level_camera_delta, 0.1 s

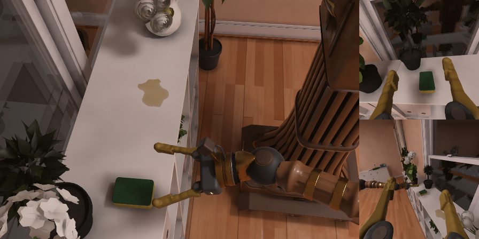R 128 395 729, -52 7 -85, -78 36 51, 100. L -68 669 280, -97 24 3, 1 -12 99, 100. Camera 1141, -4 85 52, 100 4 0

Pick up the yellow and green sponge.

R500500500 L491530497497492479500
